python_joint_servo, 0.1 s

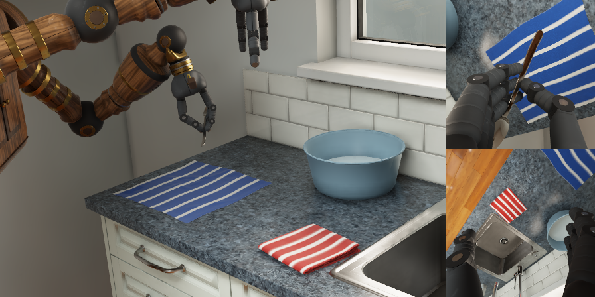R joints 100 -23 17 4 -116 -66, 686 31 423, 0 0 -100, 0 100 0, 126, tips 0 -75 145, 23 74 147, 0 74 147, -23 74 147. L joints 23 33 114 47 -113 31, 544 331 174, 27 -18 -95, -95 -21 -24, 0, tips 0 7 144, 23 -7 146, 0 -6 146, -23 -2 145. Torso joints 848. Camera 680 -1375 718, -5 94 -34, 100 3 -8
right.servo_j([1.740, -0.395, 0.293, 0.072, -2.019, -1.150])
right.gripper.move(0.126)
right.move_thumb(0.000, -0.075, 0.145)
right.move_index(0.023, 0.074, 0.147)
right.move_middle(0.000, 0.074, 0.147)
right.move_ring(-0.023, 0.074, 0.147)
left.servo_j([0.398, 0.571, 1.989, 0.829, -1.980, 0.537])
left.gripper.move(0.000)
left.move_thumb(0.000, 0.007, 0.144)
left.move_index(0.023, -0.007, 0.146)
left.move_middle(0.000, -0.006, 0.146)
left.move_ring(-0.023, -0.002, 0.145)
torso.move(0.848)

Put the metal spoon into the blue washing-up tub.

right.servo_j([1.768, -0.393, 0.236, 0.083, -1.989, -1.150])
left.servo_j([0.488, 0.480, 1.891, 0.709, -1.944, 0.590])
left.move_thumb(0.000, -0.003, 0.139)
left.move_index(0.023, 0.000, 0.143)
left.move_middle(0.000, 0.001, 0.143)
left.move_ring(-0.023, 0.000, 0.144)
